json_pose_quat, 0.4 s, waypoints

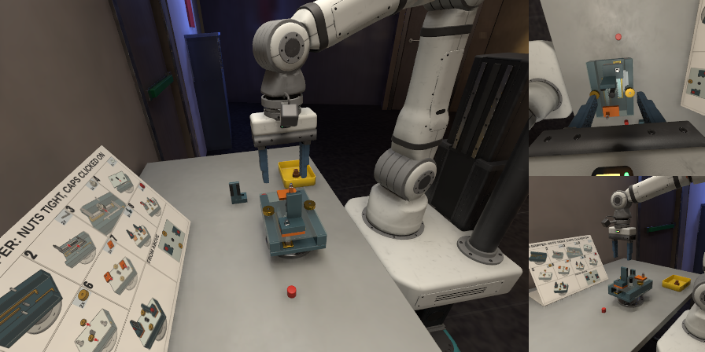R 396 90 226, -1 0 -100, 100 0 -1, 65. Base. Camera 481 508 474, -9 -86 -51, -99 14 -6
{"arm": {"position": [0.396, 0.090, 0.226], "rotation": [0.002, -0.707, -0.707, 0.002], "gripper": 0.065}, "base": [0.000, 0.000, 0.000]}

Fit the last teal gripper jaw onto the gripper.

{"arm": {"position": [0.454, -0.044, 0.212]}}
